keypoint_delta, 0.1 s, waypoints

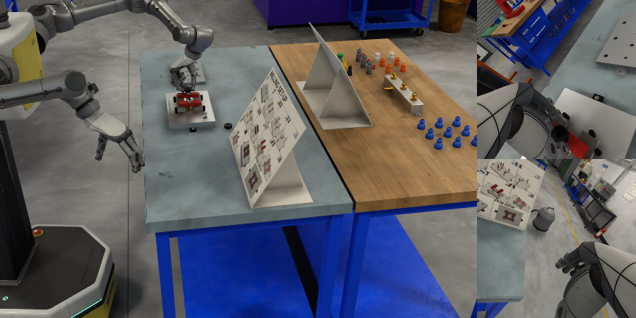R -317 823 1275, 0 100 1, 93 0 -36, 104, tips 9 -10 133, 25 112 135, 6 113 135, -11 113 131. L -192 944 1971, 18 98 -6, 93 -19 -30, 21, tips 15 -31 134, 26 -68 135, 6 -68 134, -11 -47 60. Base. Camera 1035, 0 54 84, 100 0 0

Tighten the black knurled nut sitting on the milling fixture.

R500499501500501499500501499t500500500 L498497495508499517496501502t500501500i500499500m500499500r500500500 B500500500
